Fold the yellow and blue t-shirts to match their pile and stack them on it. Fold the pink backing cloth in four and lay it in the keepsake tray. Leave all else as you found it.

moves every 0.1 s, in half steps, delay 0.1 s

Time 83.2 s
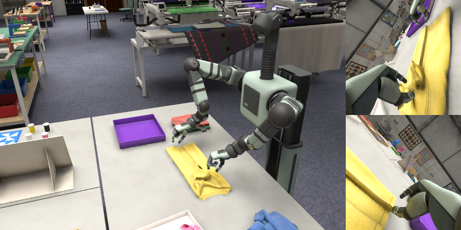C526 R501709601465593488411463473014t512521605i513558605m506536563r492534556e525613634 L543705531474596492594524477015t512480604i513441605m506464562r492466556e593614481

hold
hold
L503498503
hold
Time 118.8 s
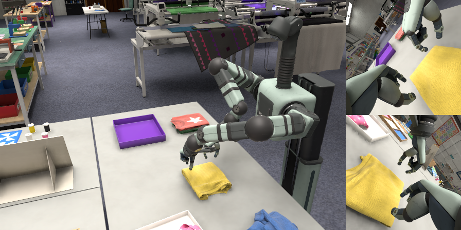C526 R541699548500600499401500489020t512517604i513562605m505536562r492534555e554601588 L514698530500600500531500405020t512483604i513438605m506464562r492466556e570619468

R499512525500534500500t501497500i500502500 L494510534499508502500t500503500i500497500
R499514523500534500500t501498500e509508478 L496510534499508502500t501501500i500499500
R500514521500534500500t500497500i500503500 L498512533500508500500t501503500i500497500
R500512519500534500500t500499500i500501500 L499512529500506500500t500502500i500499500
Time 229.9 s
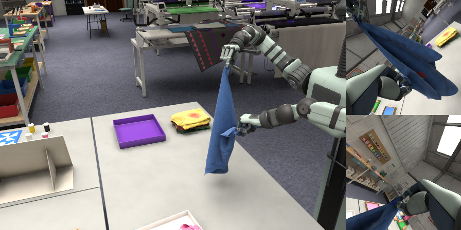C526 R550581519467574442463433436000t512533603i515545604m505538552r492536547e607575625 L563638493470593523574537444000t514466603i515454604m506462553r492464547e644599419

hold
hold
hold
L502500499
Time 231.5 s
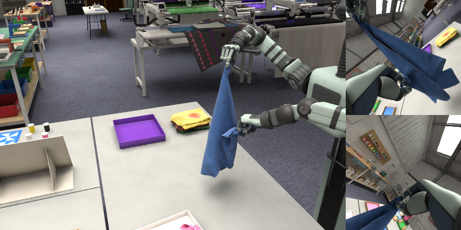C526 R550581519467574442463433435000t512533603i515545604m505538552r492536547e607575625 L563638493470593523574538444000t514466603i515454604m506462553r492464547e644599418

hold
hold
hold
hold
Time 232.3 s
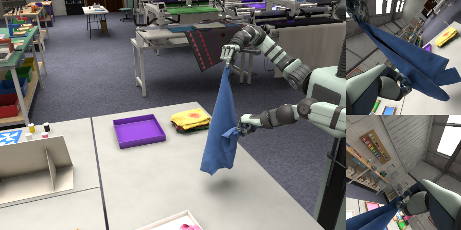C526 R550581519467574442463433435000t512533603i515545604m505538552r492536547e607575625 L563638493470593523574538444000t514466603i515454604m506462553r492464547e644599418

Lt500493497i500508497m500500501r500500501
Lt499500500i500501500m500501504r500501504
Lt499506501i499495501m500500506r500503506
Lt500507501i499493501m500501508r500502506
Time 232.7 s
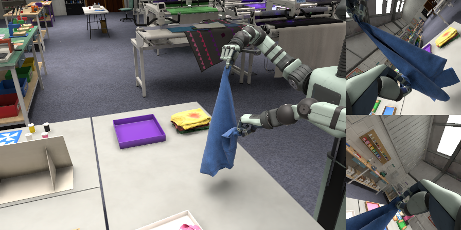C526 R550581519467574442463433435000t512533603i515545604m505538552r492536547e607575625 L563638493470593523574538444000t513467603i514454605m506463555r492465549e644599418

Li499493501r500501505
Lt500502500i499498500
Lt500504500i500497500
Lt500506500i500494500
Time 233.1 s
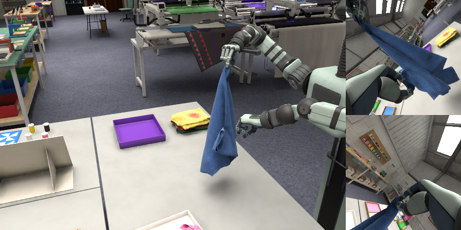C526 R550581519467574442463433435000t512533603i515545604m505538552r492536547e607575625 L563638493470593523574538444005t513473604i513448605m506464562r492466555e644599418

Lt500506500
hold
hold
hold
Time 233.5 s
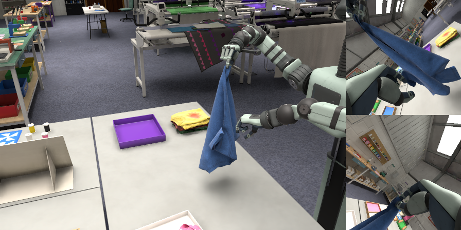C526 R550581519467574442463433435000t512533603i515545604m505538552r492536547e607575625 L563638493470593523574538444014t513479604i513442605m506464562r492466555e644599418

L503500497499502502500
L507502492501504502500
L513504485503504503500
L518508481503504503500
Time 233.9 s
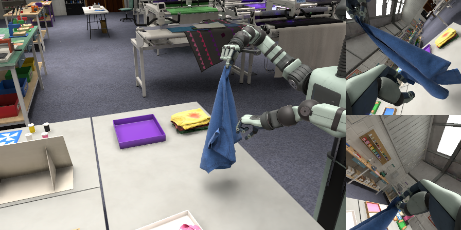C526 R550581520467574442463433435000t512533603i515545604m505538552r492536547e607575625 L564638492469592524573539443014t513480604i513442605m506464562r492466555e645599418

L522512475503506505500
R504498499 L526514468503506503500
L531516461503506503500
L536520459503506503500
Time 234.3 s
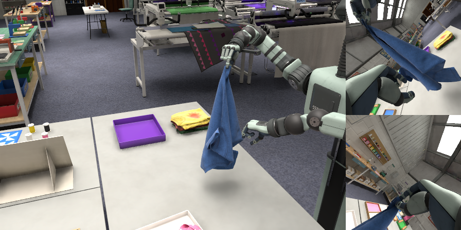C526 R550581519467574442463433435000t512533603i515545604m505538552r492536547e607575625 L568641486468591527569542441014t513480604i513442605m506464562r492466555e652603413

L540522452503506503500
L544522446503506503500
L545524443503504503500
L545526443503504503500
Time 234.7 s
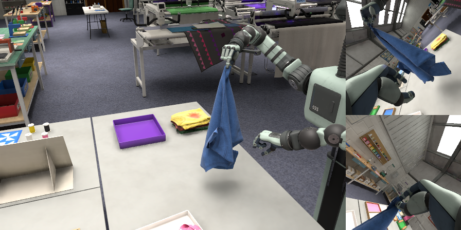C526 R550581519467574442463433435000t512533603i515545604m505538552r492536547e607575625 L577646475467589531566545440014t513480604i513442605m506464562r492466555e665608408

L531518459501504502500
hold
hold
hold
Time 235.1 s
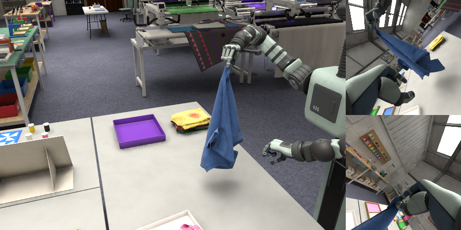C526 R550581519467574442463433435000t512533603i515545604m505538552r492536547e606575625 L582649468466588532564547439014t513480604i513442605m506464562r492466555e675611406

hold
hold
hold
hold
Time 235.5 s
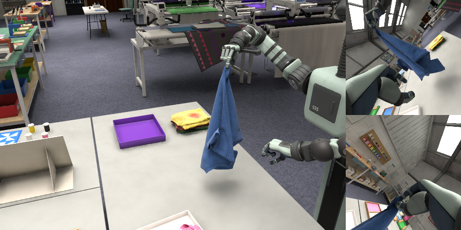C526 R550581519467574442463433435000t512533603i515545604m505538552r492536547e606575625 L582649468466588532564547439014t513480604i513442605m506464562r492466555e675611406

hold
L501498502
hold
hold
hold
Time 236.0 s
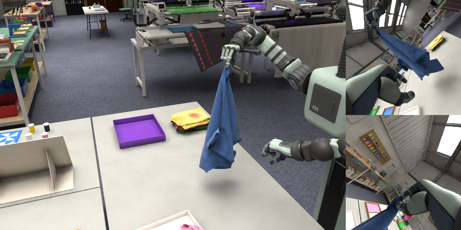C526 R550581519467574442463433435000t512533603i515545604m505538552r492536547e606575625 L582649468466588532564547439014t513480604i513442605m506464562r492466555e675611406

hold
hold
hold
hold
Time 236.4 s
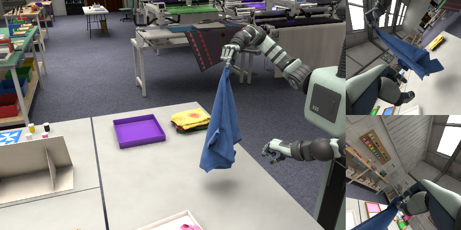C526 R550581519467574442463433435000t512533603i515545604m505538552r492536547e606575625 L582649468466588532564547439014t513480604i513442605m506464562r492466555e675611406

hold
hold
hold
hold
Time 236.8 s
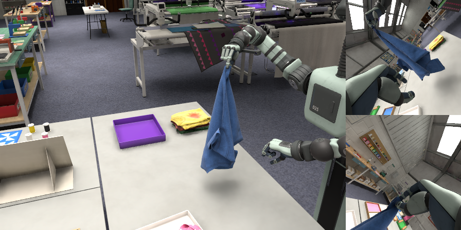C526 R550581519467574442463433435000t512533603i515545604m505538552r492536547e606575625 L582649468466588532564547439014t513480604i513442605m506464562r492466555e675611406

hold
hold
hold
hold
hold
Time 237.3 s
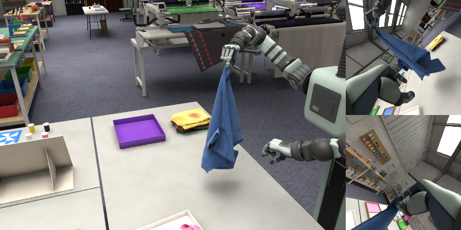C526 R550581519467574442463433435000t512533603i515545604m505538552r492536547e606575625 L582649468466588532564547439014t513480604i513442605m506464562r492466555e675611406

hold
hold
hold
hold
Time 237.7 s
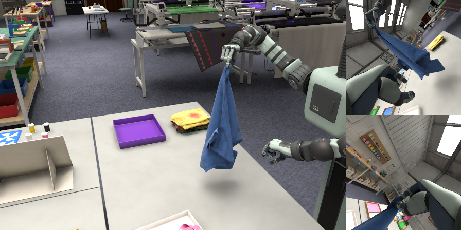C526 R550581519467574442463433435000t512533603i515545604m505538552r492536547e606575625 L582649468466588532564547439014t513480604i513442605m506464562r492466555e675611406

hold
R501498502500494500500
R499498502500486500500
R498498501500482500500
R499500502500482500500
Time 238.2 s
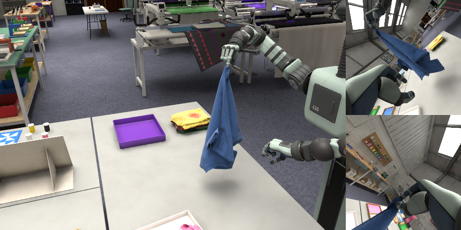C526 R550581519470574440466433434000t512533603i515545604m505538552r492536547e606576625 L582649468466588532564547439014t513480604i513442605m506464562r492466555e675611406

R500500500500482500500
R502498501500482500500
R502498501500482500500
R501496502500482500500
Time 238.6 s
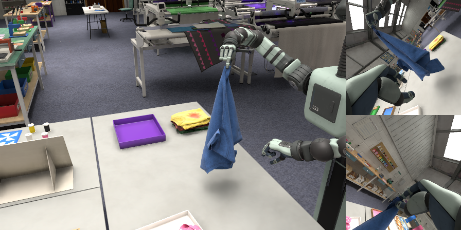C526 R549581519479575437476434429000t512533603i515545604m505538552r492536547e604578625 L582649468466588532564547439014t513480604i513442605m506464562r492466555e675611406

R501498502500482500500
R502498501500482500500
R500498500500482500500
R500498500500482500500
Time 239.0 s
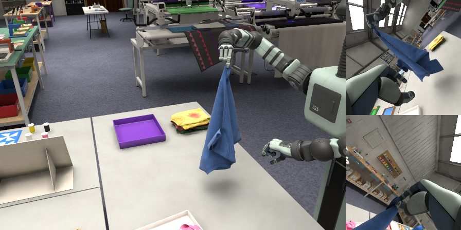C526 R549581519488575435486434427000t512533603i515545604m505538552r492536547e601579623 L582649468466588532564547439014t513480604i513442605m506464562r492466555e675611406

R502498501500482500500
R501498502500482500500
R501500502500482500500
R502498501498482499500
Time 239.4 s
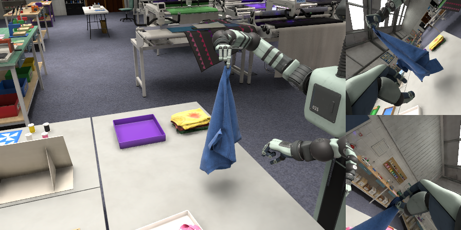C526 R549581518497575434496434425000t512533603i515545604m505538552r492536547e598580620 L582649468466588532564547439014t513480604i513442605m506464562r492466555e675611406

R500498500498482499500
R499498502500482500500
R502498501499482502500
R504500501500482500500
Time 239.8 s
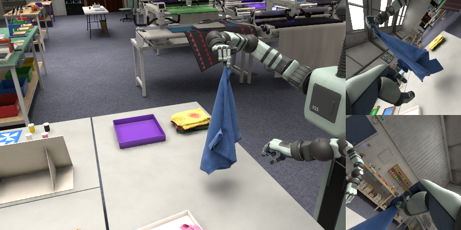C526 R549581518506575434506434426000t512533603i515545604m505538552r492536547e595581616 L582649468466588532564547439014t513480604i513442605m506464562r492466555e675611406

R502500501500482500500
R501498502500482500500
R501498502500482500500
R501498502500482500500
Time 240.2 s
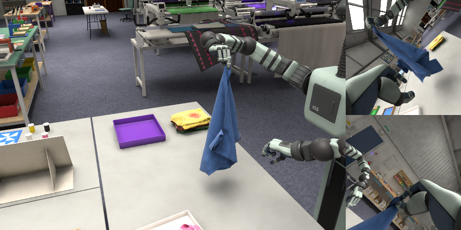C526 R549581518515575435516434427000t512533603i515545604m505538552r492536547e591583611 L582649468466588532564547439014t513480604i513442605m506464562r492466555e675611406

R502498501500482500500
R502500501500482500500
R502500501500482500500
R502500501500484500500
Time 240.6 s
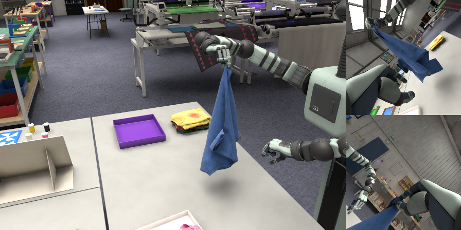C526 R549581518524575438526434430000t512533603i515545604m505538552r492536547e587586605 L582649468466588532564547439014t513480604i513442605m506464562r492466555e675611406

R502498501500490500500
hold
hold
hold
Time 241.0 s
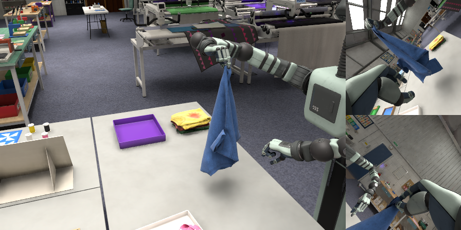C526 R549581518529575440532434432000t512533603i515545604m505538552r492536547e585587600 L582649468466588532564547439014t513480604i513442605m506464562r492466555e675611406

hold
hold
hold
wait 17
L502498501502500499500
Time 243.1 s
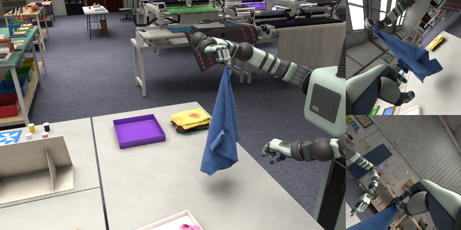C526 R549581518529575440532434432000t512533603i515545604m505538552r492536547e585587600 L582649468466588532564547439014t513480604i513442605m506464562r492466555e675611406

L493500504511496493500
L482500505517492486500
R501500502 L477502508522490484500
L477502508522488484500
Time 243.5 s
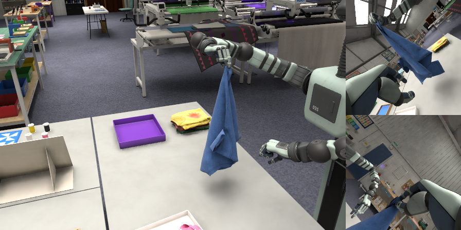C526 R549581518529575440532434432000t512533603i515545604m505538552r492536547e585587600 L579649469471587539569547446014t513480604i513442605m506464562r492466555e673611406

L479502508522488484500
L479502508522490484500e474516503
L479502508522490484500e474516504
L479504508522490484500
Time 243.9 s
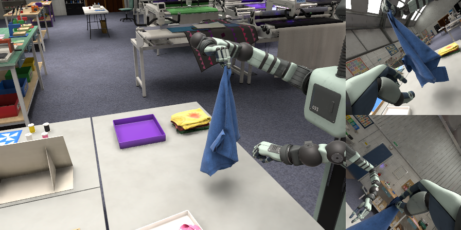C526 R549581518529575440532434432000t512533603i515545604m505538552r492536547e585587600 L574650471478583552579546460014t513480604i513442605m506464562r492466555e668613407

L480504511522488484500
L482504511522488484500
L484504512522490484500
L486504512522490484500
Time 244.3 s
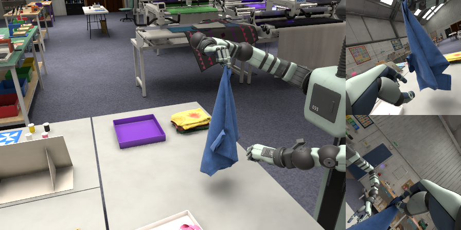C526 R549581518529575440532434432000t512533603i515545604m505538552r492536547e585587600 L569651473484576564588540474014t513480604i513442605m506464562r492466555e663615408

L486506512522488484500
L486506512522490484500
L485504514522490484500
L485504516522488484500
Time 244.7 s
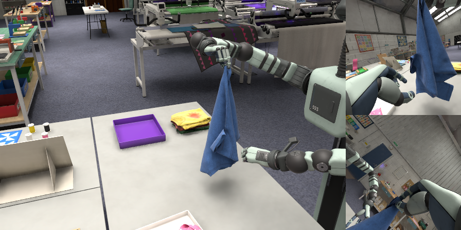C526 R549581518529575440532434432000t512533603i515545604m505538552r492536547e585587601 L566653476488566574594532487014t513480604i513442605m506464562r492466555e660617409

L485506516522488484500
L485508516522490484500i500501500
L486506519522490484500
L488506519522490484500
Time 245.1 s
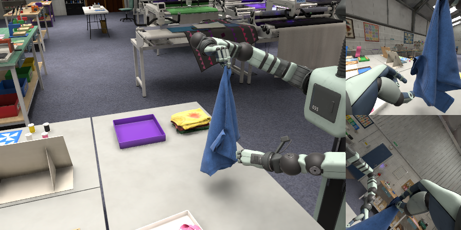C526 R549581518529575440532434432000t512533603i515545604m505538552r492536547e585587601 L562654479489554584598521500014t513480604i513442605m506464562r492466555e656620411

L487506521522488484500
L487506521522488484500t500499501
L487506523522490484500
L489508522519490485500t500499500
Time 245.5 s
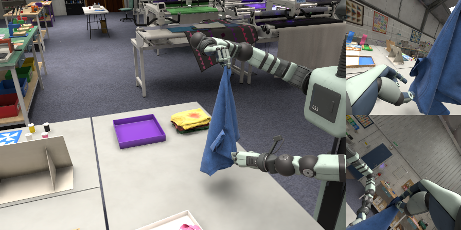C526 R549581518529575440532434432000t512533603i515545604m505538552r492536547e585587601 L558655484488540591599507510014t513479605i513442605m506464562r492466555e652623413

L496504513513494491500
L501500504
L502498501
hold
L506498495496500501500
